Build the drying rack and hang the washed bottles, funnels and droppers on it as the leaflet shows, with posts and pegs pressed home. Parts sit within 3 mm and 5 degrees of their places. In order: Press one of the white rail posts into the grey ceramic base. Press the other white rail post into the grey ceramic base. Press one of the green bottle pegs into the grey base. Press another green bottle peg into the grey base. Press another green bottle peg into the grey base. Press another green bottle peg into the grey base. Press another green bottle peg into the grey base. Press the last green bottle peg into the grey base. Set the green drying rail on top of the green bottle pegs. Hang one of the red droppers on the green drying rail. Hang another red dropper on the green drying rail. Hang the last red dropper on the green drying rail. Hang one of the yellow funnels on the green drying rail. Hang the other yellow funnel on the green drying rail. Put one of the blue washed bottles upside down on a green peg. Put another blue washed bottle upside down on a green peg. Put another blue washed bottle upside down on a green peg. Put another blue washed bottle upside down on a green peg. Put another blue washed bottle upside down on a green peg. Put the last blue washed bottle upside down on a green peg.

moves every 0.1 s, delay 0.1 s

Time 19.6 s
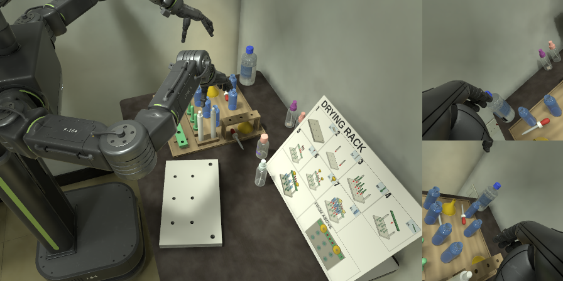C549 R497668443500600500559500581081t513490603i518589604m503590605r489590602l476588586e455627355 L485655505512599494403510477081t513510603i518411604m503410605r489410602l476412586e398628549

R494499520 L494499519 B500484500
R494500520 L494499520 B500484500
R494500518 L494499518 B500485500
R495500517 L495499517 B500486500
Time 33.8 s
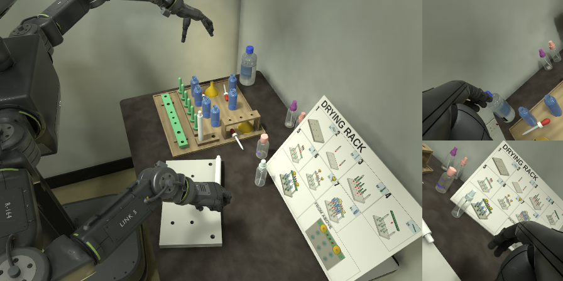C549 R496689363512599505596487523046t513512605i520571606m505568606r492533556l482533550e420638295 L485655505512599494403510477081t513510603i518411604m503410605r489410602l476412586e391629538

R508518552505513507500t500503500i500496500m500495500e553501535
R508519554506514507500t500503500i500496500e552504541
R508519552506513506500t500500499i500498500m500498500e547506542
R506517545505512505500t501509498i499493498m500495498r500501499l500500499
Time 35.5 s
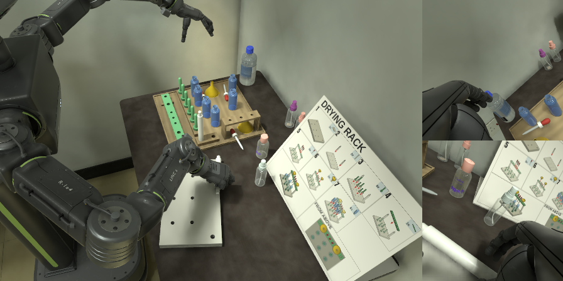C549 R501709393501599514600500496032t513517605i520562606m505562605r492534556l482533550e450645319 L485655505512599494403510477081t513510603i518411604m503410605r489410602l476412586e391629538

R499505499
R499507499
R499507500
hold
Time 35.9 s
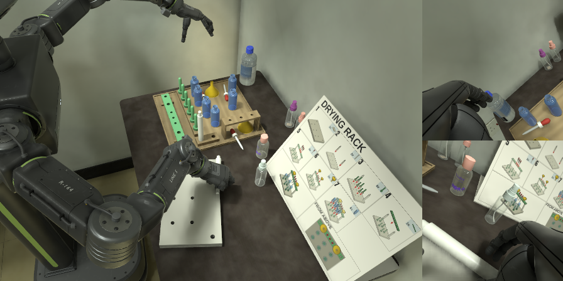C549 R501711393500599514600500496032t513517605i520562606m505562605r492534556l482533550e450646319 L485655505512599494403510477081t513510603i518411604m503410605r489410602l476412586e391629538

hold
hold
R499500499
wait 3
Rt500503500i500496500m500497500
Rt500506500i500493500m500495500
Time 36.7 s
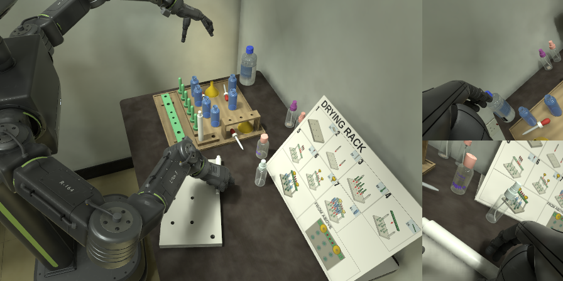C549 R501712393501599514600500496032t513517605i520562606m505562605r492534556l482533550e450646320 L485655505512599494403510477081t513510603i518411604m503410605r489410602l476412586e391629538

Ri500493500m500495500
Rt500505500i500493499m500495500
Rt500504500i500493499m500495500
Rt500504500i500494500m500495500
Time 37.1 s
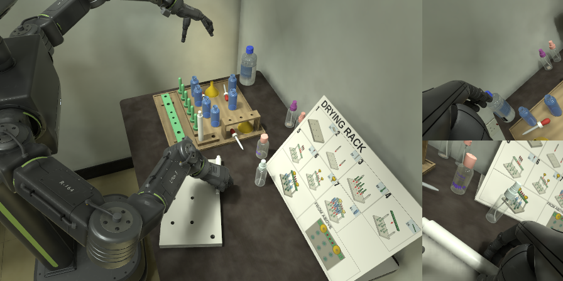C549 R501712393501599514600500496019t513523605i520554606m505556605r492534556l482533550e450646320 L485655505512599494403510477081t513510603i518411604m503410605r489410602l476412586e391629538

Rt500499500i500501500m500495500
Ri500501500m500495500
Rt500506498i499496499m500499499r500500499l500500499
Rt501514496i499492498m500498498r500500498l500500498
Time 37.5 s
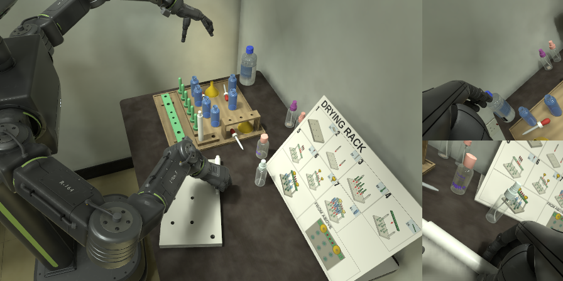C549 R501711393501599514600500496017t513522605i520552606m505551606r492534556l482533550e450646320 L485655505512599494403510477081t513510603i518411604m503410605r489410602l476412586e391629538

Rt501519495i499491498m500495497r500500497l501500498
Rt501517495i499491497m500493497l501500498
Ri498491497r500500498l501501498
R499497500m499493497r500500498
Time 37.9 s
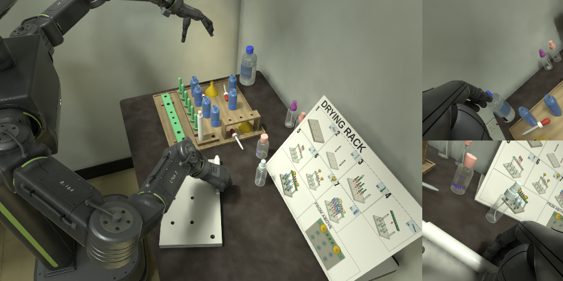C549 R501711393501599514600500496013t512526604i521551606m506552605r492534553l482533548e450646320 L485655505512599494403510477081t513510603i518411604m503410605r489410602l476412586e391629538

R498494499t502515495r500500498l500500498
R497490499
R496487499r500500498l500500498
R496486499
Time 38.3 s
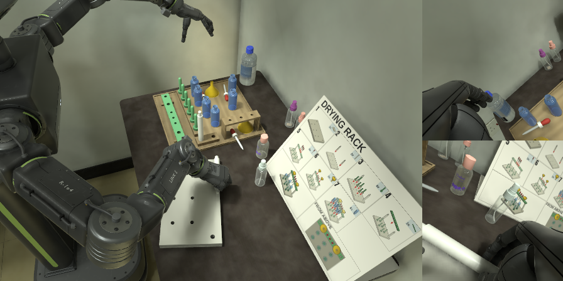C549 R500710393500599514600500496013t512526604i520551606m505552605r492534551l482533546e450646319 L485655505512599494403510477081t513510603i518411604m503410605r489410602l476412586e391629538

R496486500r500500498l500501498e500491498
R497489500
hold
Rr499501499l500501499
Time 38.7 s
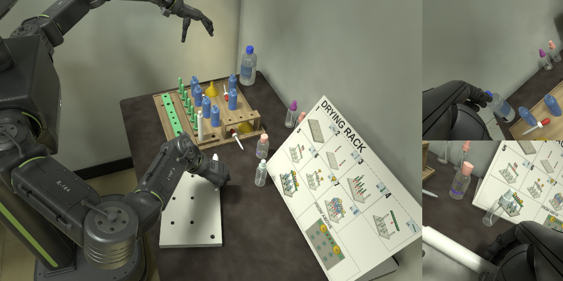C549 R499706393501599514600500496013t512526604i520551606m505552605r492534549l482534544e449643318 L485655505512599494403510477081t513510603i518411604m503410605r489410602l476412586e391630538

hold
hold
hold
Rt503515496r500501499
hold
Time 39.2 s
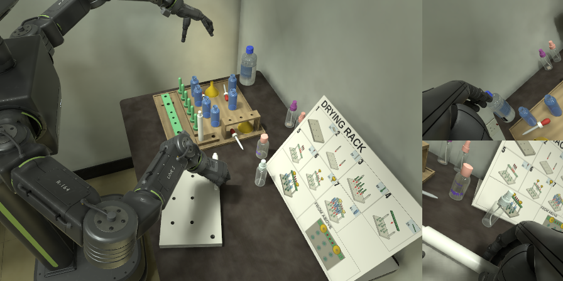C549 R499705393501599514600500496013t512526604i520551606m505552605r491535548l482535543e449643318 L485655505512599494403510477081t513510603i518411604m503410605r489410602l476412586e391630538

hold
hold
hold
hold
hold
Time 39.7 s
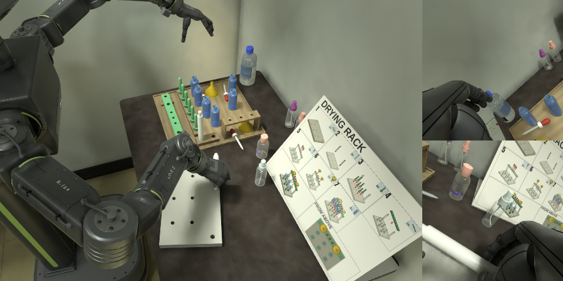C549 R499705393501599514600500496013t513526605i520551606m505551605r491536547l482535543e449643318 L485655505512599494403510477081t513510603i518411604m503410605r489410602l476412586e391630538

hold
R499497498499499499500
R499494497498498498500
R498490495495497497500
R498487493493496496500
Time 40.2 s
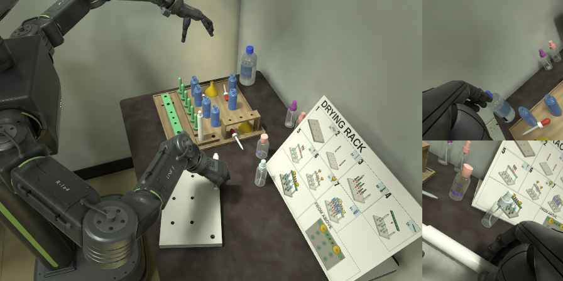C549 R499705392501599513600499497013t513526605i520551606m505551605r491536547l482535543e449643318 L485655505512599494403510477081t513510603i518411604m503410605r489410602l476412586e391630538

R497483491490494494500
R497479489489492493500
R498477488487491491500
R498479486486490491500
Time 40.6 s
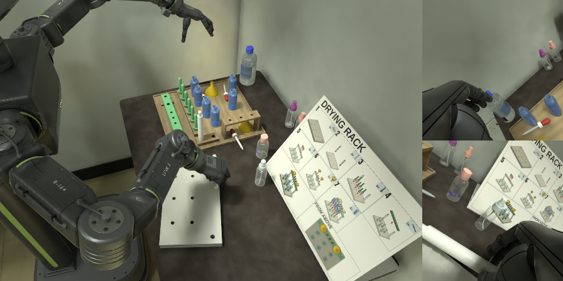C549 R499700389507600503600493503013t513526605i520551606m505551605r491536547l482535543e448640317 L485655505512599494403510477081t513510603i518411604m503410605r489410602l476412586e391630538

R497483486485490491500
R496488485485490491500
R496491485485490490500
R496493484485490490500
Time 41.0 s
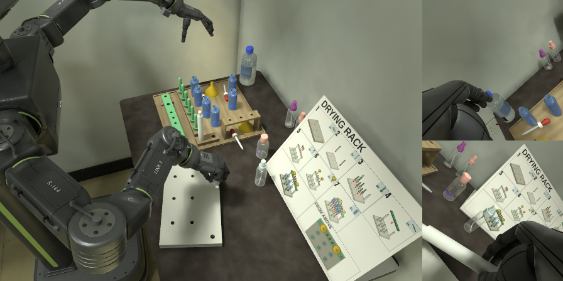C549 R499693384518598488597484517013t513526605i520551606m505551605r491536547l482535543e446638314 L485655505512599494403510477081t513510603i518411604m503410605r489410602l476412586e391630538

R495494484484489490500e493496492
R495494485484490491500
R495494485485490491500
R496495486485490491500
